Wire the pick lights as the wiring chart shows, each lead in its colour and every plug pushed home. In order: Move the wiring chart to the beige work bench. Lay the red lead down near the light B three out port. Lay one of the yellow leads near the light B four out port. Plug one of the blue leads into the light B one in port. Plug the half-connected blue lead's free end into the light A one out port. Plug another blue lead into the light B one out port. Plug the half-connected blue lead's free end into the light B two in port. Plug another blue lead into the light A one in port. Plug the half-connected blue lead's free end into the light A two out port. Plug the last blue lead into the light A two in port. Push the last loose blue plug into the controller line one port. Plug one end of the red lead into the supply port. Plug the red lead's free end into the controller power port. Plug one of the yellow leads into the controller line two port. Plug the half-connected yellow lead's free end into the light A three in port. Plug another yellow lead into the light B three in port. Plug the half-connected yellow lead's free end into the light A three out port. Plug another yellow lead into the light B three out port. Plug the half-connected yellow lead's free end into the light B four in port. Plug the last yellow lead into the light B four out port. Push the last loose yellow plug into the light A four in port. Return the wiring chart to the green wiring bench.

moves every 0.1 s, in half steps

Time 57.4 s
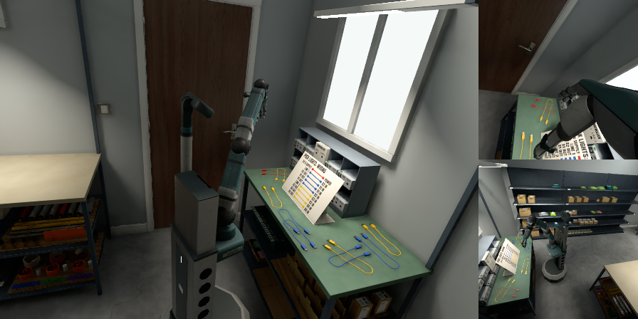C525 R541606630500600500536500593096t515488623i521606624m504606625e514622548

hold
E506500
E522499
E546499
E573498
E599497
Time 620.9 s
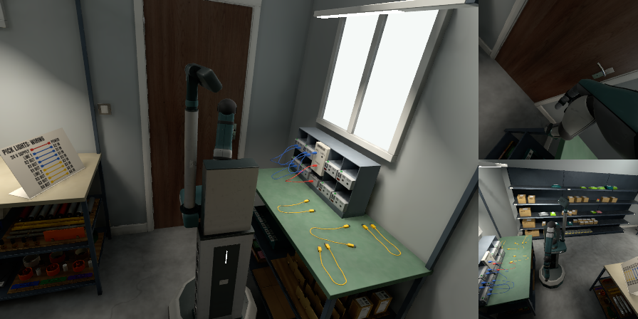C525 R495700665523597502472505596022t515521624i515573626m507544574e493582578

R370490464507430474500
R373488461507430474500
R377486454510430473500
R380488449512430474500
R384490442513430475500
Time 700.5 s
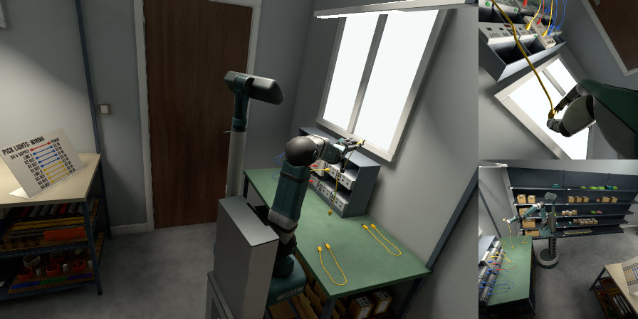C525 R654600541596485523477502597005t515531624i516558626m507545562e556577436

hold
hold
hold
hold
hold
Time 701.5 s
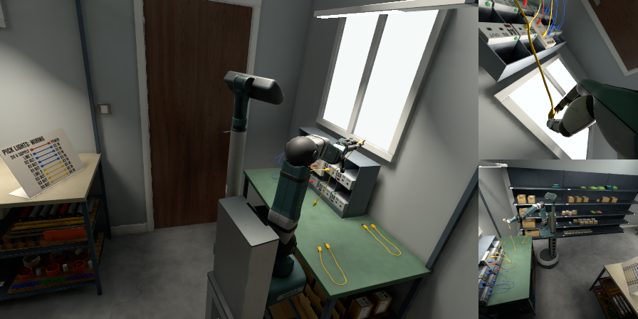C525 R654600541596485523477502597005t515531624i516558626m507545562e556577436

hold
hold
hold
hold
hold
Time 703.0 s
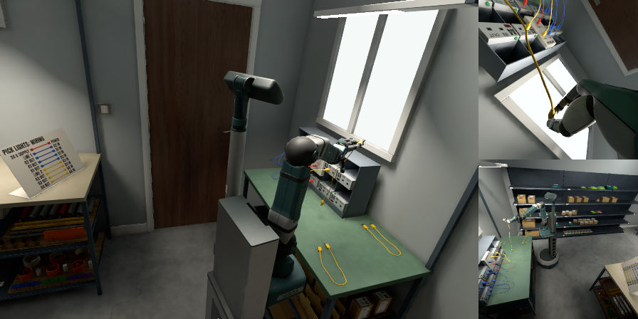C525 R654600541596485523477502597005t515531624i516558626m507545562e556577436

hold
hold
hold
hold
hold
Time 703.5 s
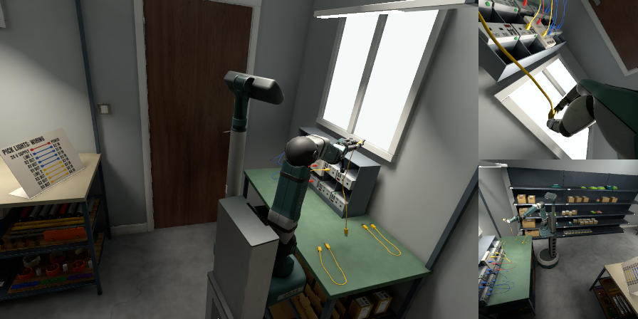C525 R654600541596485523477502597005t515531624i516558626m507545562e556577436

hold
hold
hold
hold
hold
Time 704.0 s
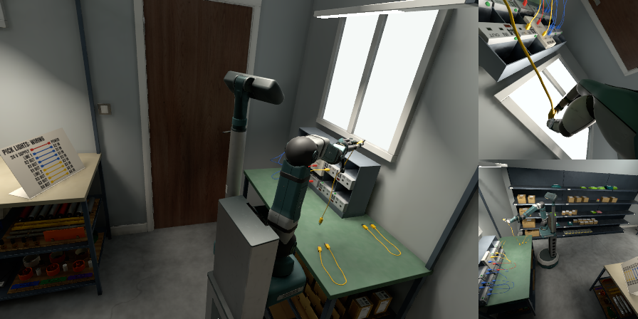C525 R654600541596485523477502597005t515531624i516558626m507545562e556577436

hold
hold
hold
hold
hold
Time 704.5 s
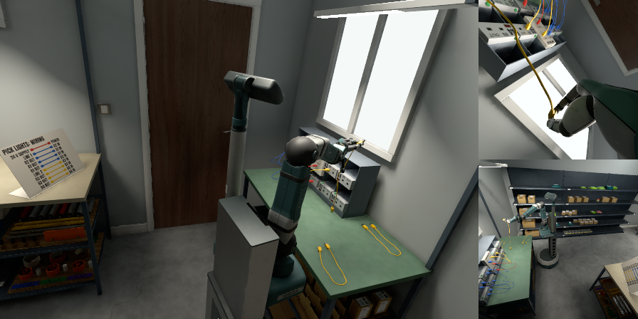C525 R654600541596485523477502597005t515531624i516558626m507545562e556577436

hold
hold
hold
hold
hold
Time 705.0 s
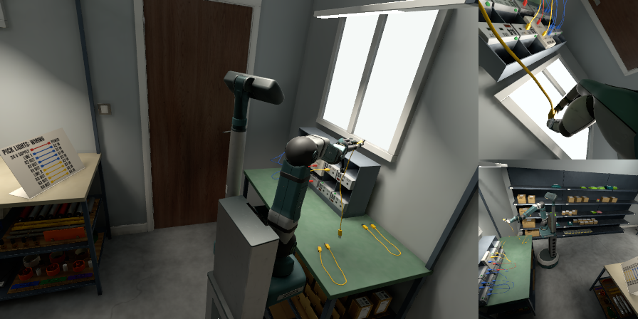C525 R654600541596485523477502597005t515531624i516558626m507545562e556577436

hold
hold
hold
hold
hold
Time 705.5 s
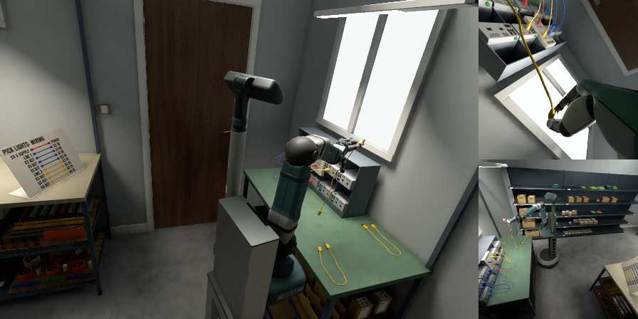C525 R654600541596485523477502597005t515531624i516558626m507545562e556577436

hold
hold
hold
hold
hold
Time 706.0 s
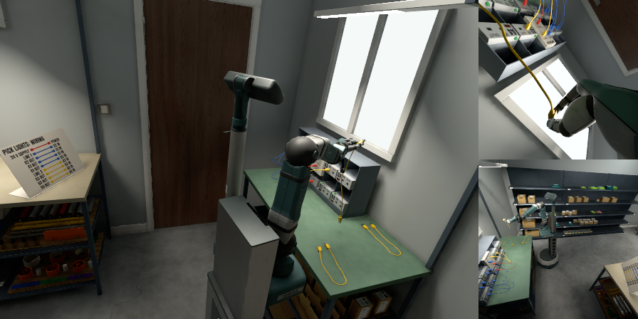C525 R654600541596485523477502597005t515531624i516558626m507545562e556577436

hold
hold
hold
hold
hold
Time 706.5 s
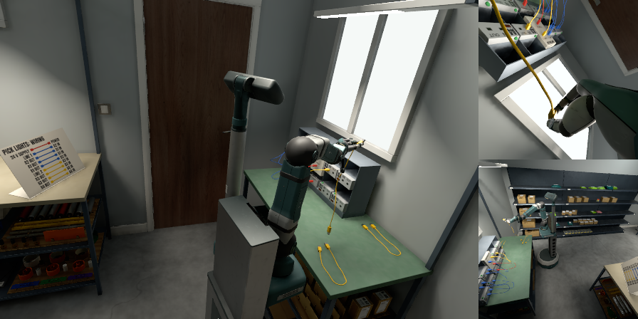C525 R654600541596485523477502597005t515531624i516558626m507545562e556577436

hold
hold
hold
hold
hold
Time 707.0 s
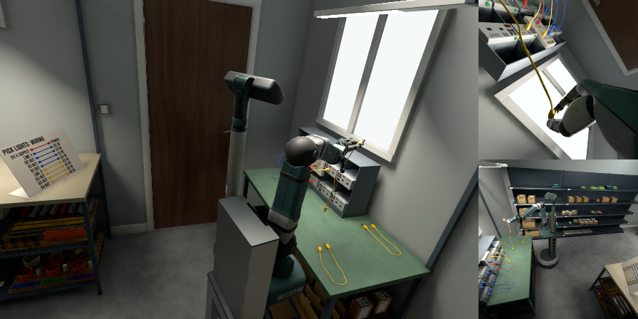C525 R654600541596485523477502597005t515531624i516558626m507545562e556577436

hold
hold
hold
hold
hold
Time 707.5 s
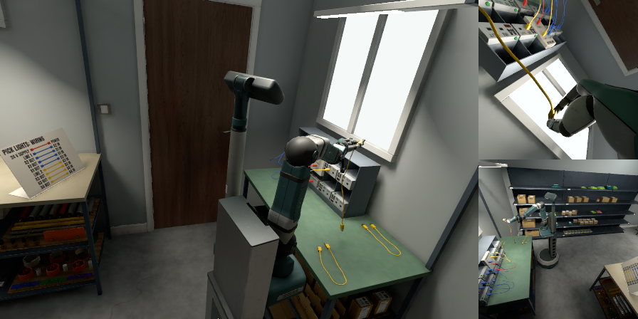C525 R654600541596485523477502597005t515531624i516558626m507545562e556577436

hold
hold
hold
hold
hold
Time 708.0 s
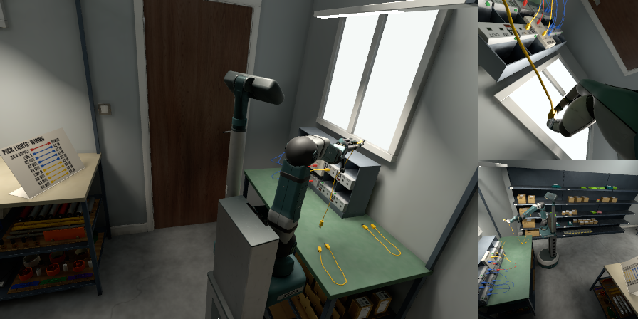C525 R654600541596485523477502597005t515531624i516558626m507545562e556577436

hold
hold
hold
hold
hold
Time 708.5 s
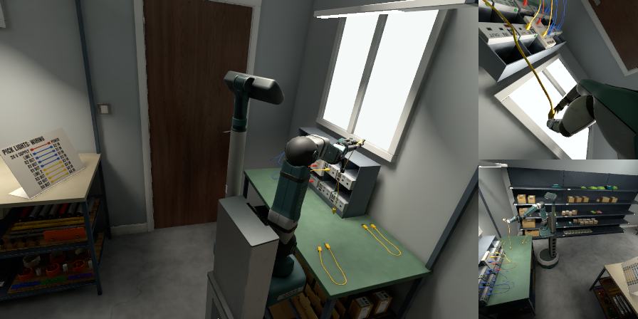C525 R654600541596485523477502597005t515531624i516558626m507545562e556577436

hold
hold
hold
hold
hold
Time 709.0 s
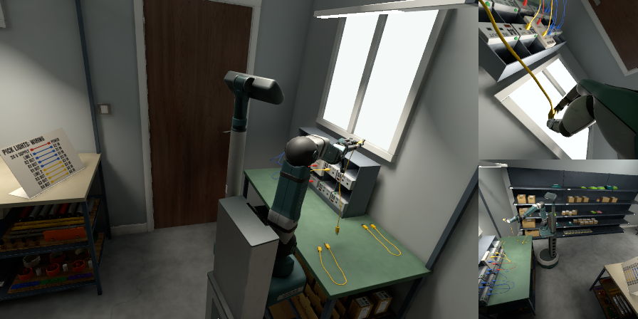C525 R654600541596485523477502597005t515531624i516558626m507545562e556577436

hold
Rt502508498
hold
hold
hold
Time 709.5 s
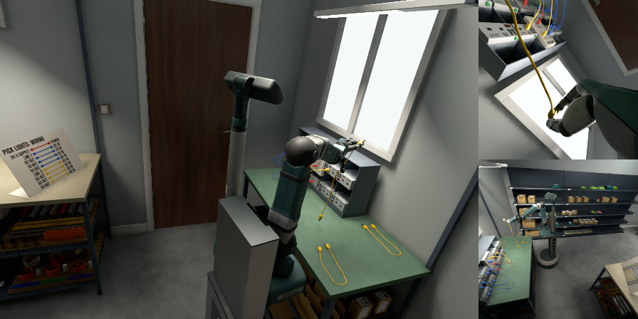C525 R654600541596485523477502597005t516531624i516558625m507545562e556577436

hold
hold
hold
hold
hold
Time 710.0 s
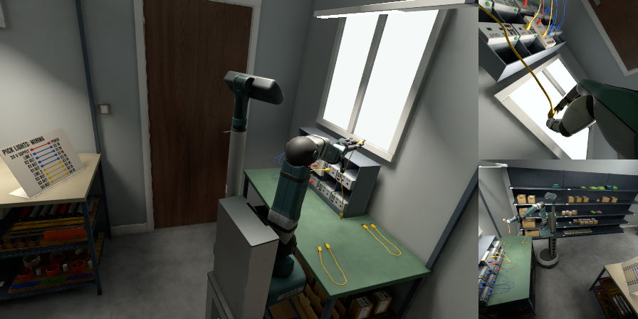C525 R654600541596485523477502597005t516531624i516558625m507545562e556577436

hold
hold
hold
hold
hold
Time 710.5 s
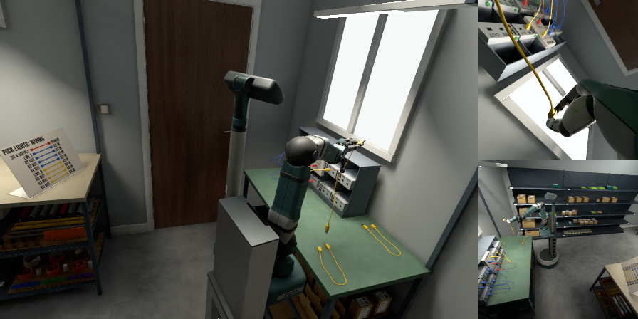C525 R654600541596485523477502597005t516531624i516558625m507545562e556577436

hold
hold
hold
hold
Rt500508498
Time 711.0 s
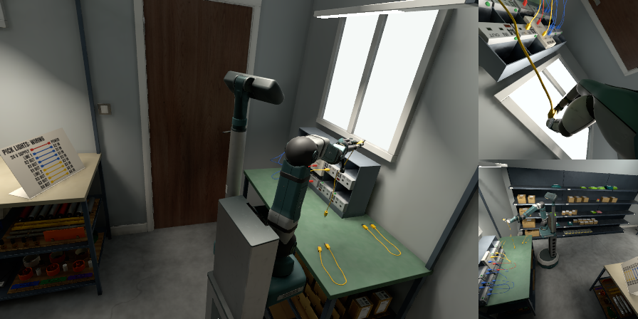C525 R654600541596485523477502597005t516531624i516558625m507545562e556577436

hold
hold
hold
hold
hold
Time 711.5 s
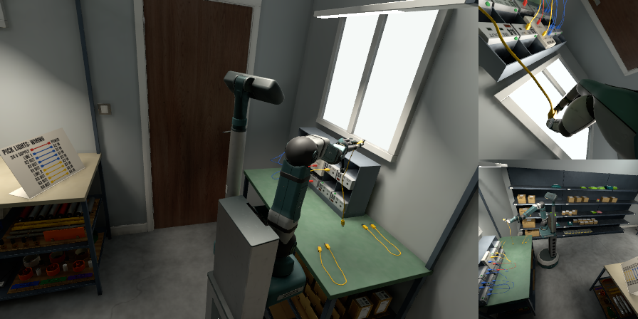C525 R654600541596485523477502597005t516531624i516558625m507545562e556577436

hold
hold
hold
hold
hold
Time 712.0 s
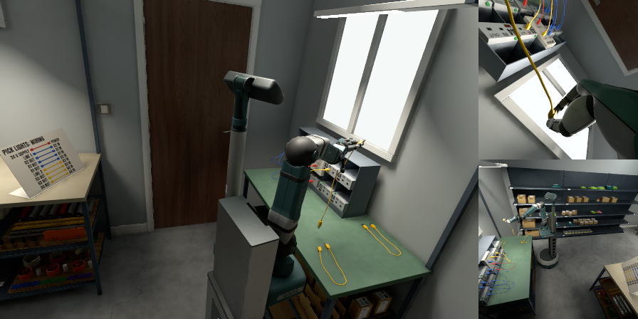C525 R654600541596485523477502597005t516531624i516558625m507545562e556577436

R497502530497496503500
R491506559494492505500
R487520567494490505500
R484534557496492504500
R480548541496492504500t500508498
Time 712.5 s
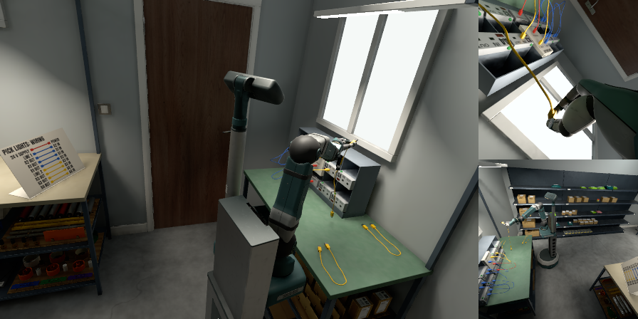C525 R651606555595490530471505595005t516531624i516558625m507545562e561578443

R475558530497494503500
R468566521498492504500
R462574515497492508500
R454572514496492514500
R444572518496490517500
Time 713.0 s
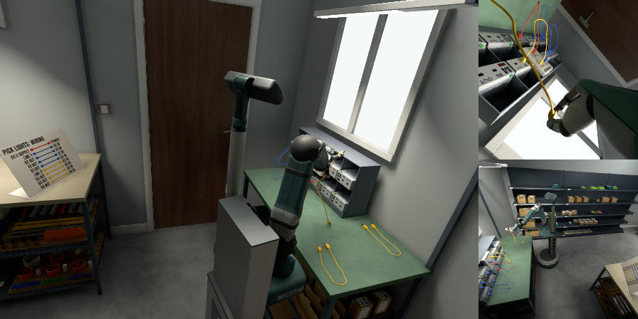C525 R641625560593498537463505593005t515531624i516558625m507545562e563578448

R438572520495488518500t501509498i502490497
R435570520495488518500t500508498i501491497
R432570520493488519500t501510497i502489496
R432572520493488519500t501513496i502487495m500500501
R432572523493488519500t501515495i502485494
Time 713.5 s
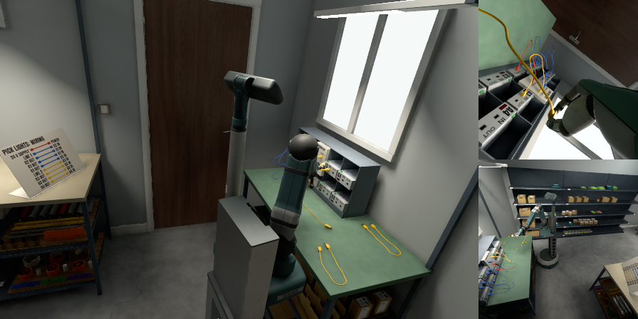C525 R625643565588515545454503589005t515531624i516557625m507545562e562579452

R432572523492490521500t501517495i503484493
R441572520490490519500t502518494i504482492
R451576520490494519500t502519494i504481492
R468582518490498522500i502481492
R485586519489502523500
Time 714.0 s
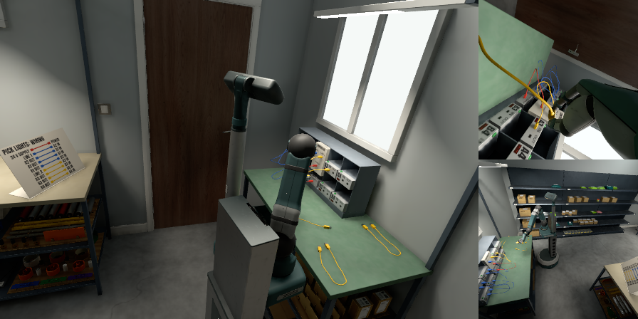C525 R612665571580535548448501586003t513533623i522556625m507545563e564582461

R502588520487506525500t506518494
R517586522489508523500
R533580532490510519500t505517494i503483493
R544574544492510515500t503519493i503481492
R557566556494510511500
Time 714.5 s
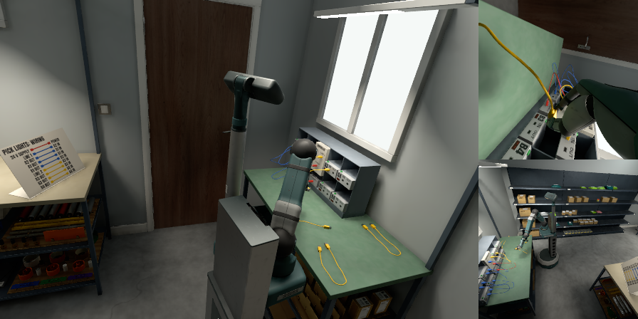C525 R619691580575555536456500590004t516532624i516557625m507545563e571592478

R571558568498510507500
R577550576500508503500
R577546578500506500500
R569542575501504499500
R558538572501502499500
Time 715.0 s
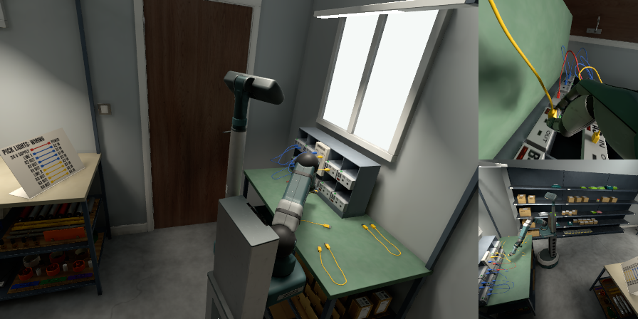C525 R639705600576557531462500593004t516532624i516557625m507545563e583613495

R544532565501502499500
R532528557
R521524545
R515518535
R509510522
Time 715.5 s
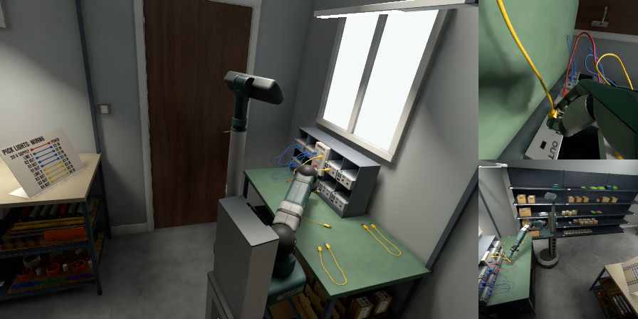C525 R647712612576557530463500593004t516532624i516557625m507545563e587630503

R503504513t501513496i502487495m500500499
Rt501507498i501492497
hold
hold
R511498506500502503500
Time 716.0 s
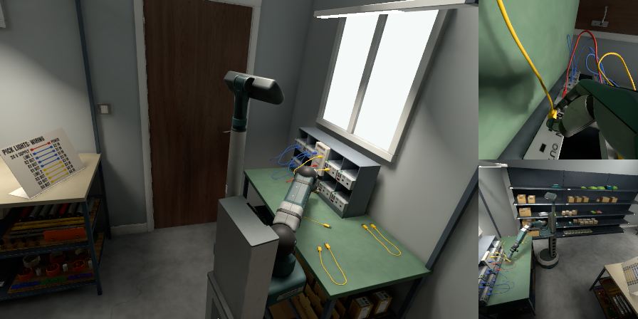C525 R647712614576557530463500593005t516531624i516557625m507545562e587632504

R522498513498504507500
R525500516498506510500
R522498516498504507500
R514498509498502504500
R507500505500502503500
